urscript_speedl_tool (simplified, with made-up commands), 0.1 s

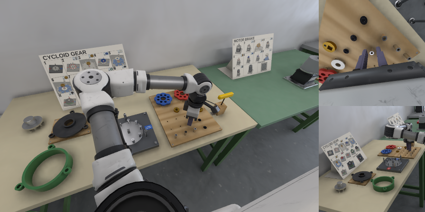R 154 509 394, 0 100 -1, -35 -1 -94, 26. Base. Camera 535, 0 72 70, 100 0 0

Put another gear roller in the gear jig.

speedl(in_tool([0.000, 0.000, 0.000, 0.00, 0.00, 0.00]), a=5)
rq_move(255)
set_base([0.000, 0.000, 0.00])
